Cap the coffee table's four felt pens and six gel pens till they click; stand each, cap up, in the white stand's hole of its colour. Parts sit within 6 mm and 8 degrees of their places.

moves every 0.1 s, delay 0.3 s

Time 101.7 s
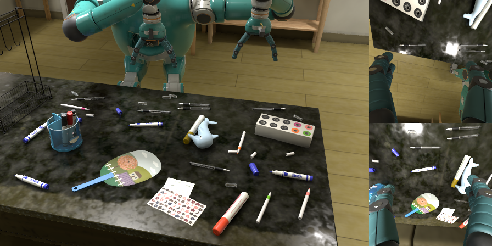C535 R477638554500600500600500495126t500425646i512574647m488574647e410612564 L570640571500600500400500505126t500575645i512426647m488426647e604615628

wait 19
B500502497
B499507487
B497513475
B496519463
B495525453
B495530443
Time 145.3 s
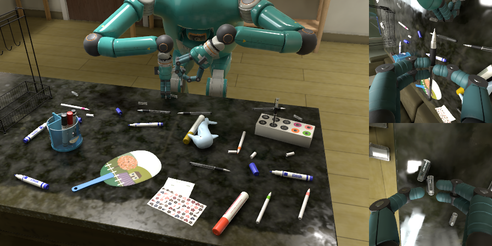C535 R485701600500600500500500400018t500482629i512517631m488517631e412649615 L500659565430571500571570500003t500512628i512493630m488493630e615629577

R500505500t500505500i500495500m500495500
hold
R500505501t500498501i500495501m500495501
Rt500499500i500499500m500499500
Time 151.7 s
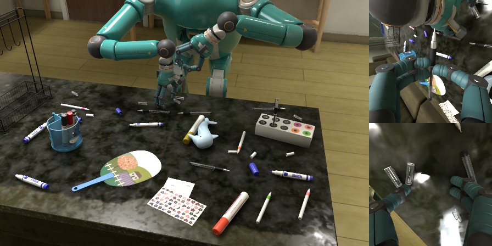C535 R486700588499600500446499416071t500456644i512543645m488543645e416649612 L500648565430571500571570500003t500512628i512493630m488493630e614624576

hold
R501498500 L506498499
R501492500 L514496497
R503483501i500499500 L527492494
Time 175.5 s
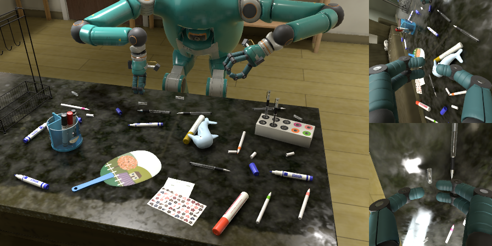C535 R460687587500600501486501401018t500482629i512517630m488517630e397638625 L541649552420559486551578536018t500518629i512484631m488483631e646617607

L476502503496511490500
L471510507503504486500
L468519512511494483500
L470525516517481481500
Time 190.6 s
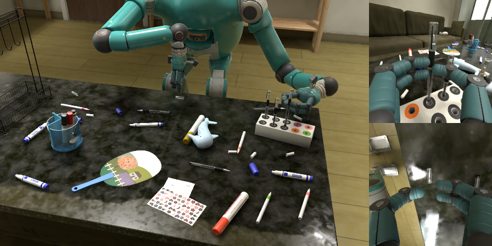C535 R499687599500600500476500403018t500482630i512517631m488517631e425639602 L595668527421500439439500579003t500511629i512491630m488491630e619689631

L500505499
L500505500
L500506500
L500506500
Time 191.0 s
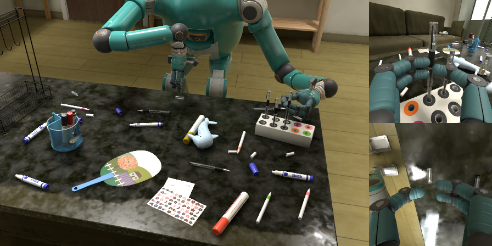C535 R499687599500600500476500403018t500482630i512517631m488517631e425639602 L595670527421500439439500579003t500511629i512491630m488491630e618689631

L500505500
L500505500
L500506500
L500506500
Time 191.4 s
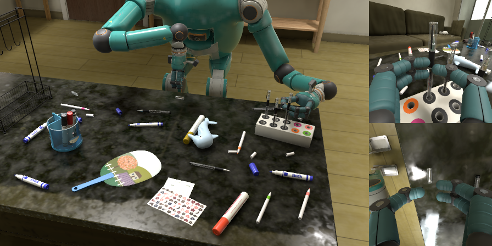C535 R499687599500600500476500403018t500482630i512517631m488517631e425639602 L595672527421500439439500579003t500511629i512491630m488491630e618689631

L500506500
L500506500
L500505500
L499505500
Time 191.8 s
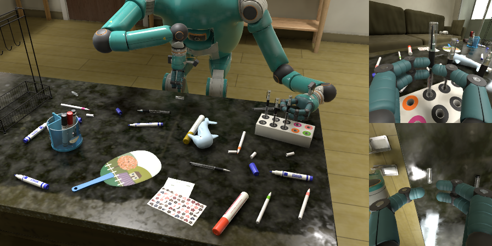C535 R499687599500600500476500403018t500482630i512517631m488517631e425639602 L595674527421500439439500579003t500511629i512491630m488491630e617690632

L499505500
L500506500
L501506500
hold
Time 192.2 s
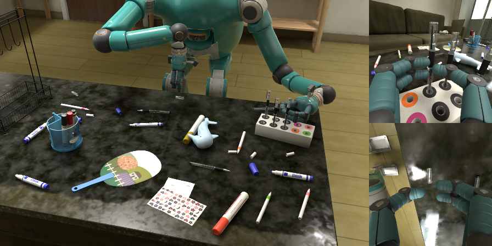C535 R499687599500600500476500403018t500482630i512517631m488517631e425639602 L594677527421500439439500579003t500511629i512491630m488491630e616690632

hold
hold
Lt500491495i500508495m500508495
Lt500499500i500501500m500501500
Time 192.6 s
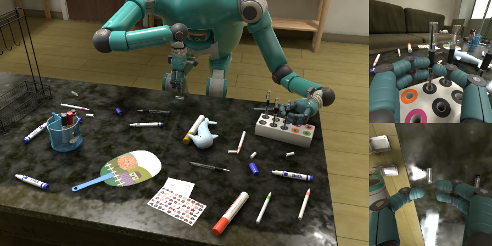C535 R499687599500600500476500403018t500482630i512517631m488517631e425639602 L594679527421500439439500579003t500511629i512491630m488491630e616691632

Lt500501500i500499500m500499500
Lt500503500i500497500m500497500
Lt500504499i500496499m500496499
Lt500507501i500492500m500493500
Lt500507500m500493500
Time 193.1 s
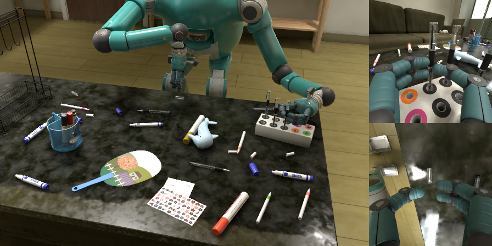C535 R499687599500600500476500403018t500482630i512517631m488517631e425639602 L594679527421500439439500579006t500513630i512490631m488490631e616691632

Lt500504500
Li500497500m500497500
hold
hold
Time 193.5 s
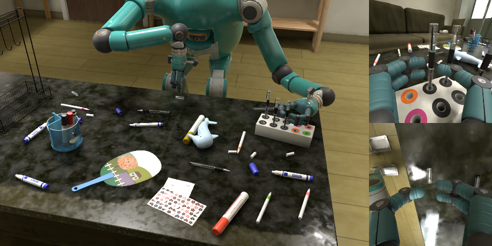C535 R499687599500600500476500403018t500482630i512517631m488517631e425639602 L594679527421500439439500579020t500520630i512482631m488483630e616691632

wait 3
L502499502
L506498505
L510496507498500496500t500498500i500501500m500501500
L512491509494501489500t500496499i500503499m500502499
L511485508489502481500t500498500i500501500m500501500
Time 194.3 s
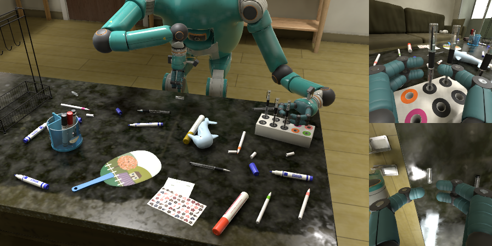C535 R499687599500600500476500403018t500482630i512517631m488517631e425639602 L595678527421500439439500579022t500520629i512481631m488481630e617690633

L507479505484503473500t500497499i500502499m500502499
L503475503480505466500t500501501i500501501m500501501
L500475503478508461500
L499479506478512459500
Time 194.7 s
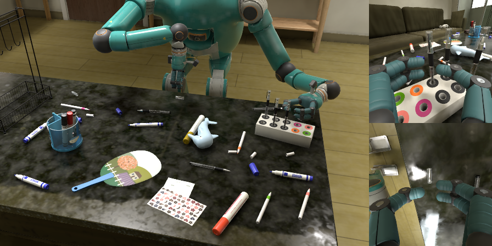C535 R499687599500600500476500403018t500482630i512517631m488517631e425639602 L600674530421509440442522579018t500517629i512482630m488482630e623687634

L498488511478515459500t500501500
L498498517479518460500e517483503
L498506521479520461500
L498510523481523463500
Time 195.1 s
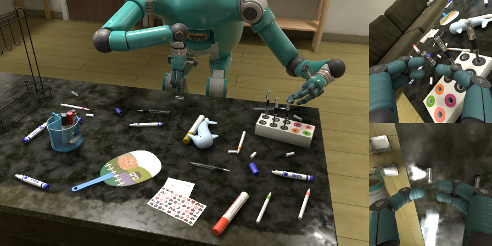C535 R499687599500600500476500403018t500482630i512517631m488517631e425639602 L600665533425535443481571568018t500518630i512483631m488483631e634677632

L497512523483525465500
L496511522485527466500
L495511524486529466500
L495511525487532467500
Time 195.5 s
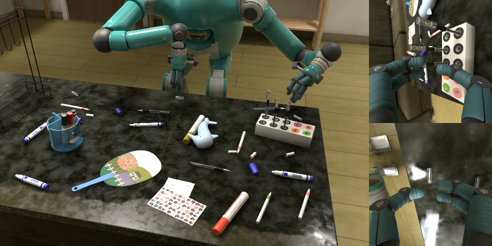C535 R499687599500600500476500403018t500482630i512517631m488517631e425639602 L599668542435559451544581540018t500518629i512483631m488483631e641670636

L496511525489535468500
L495511523491537470500
L495511522493537472500
L496512522495538474500e509478493
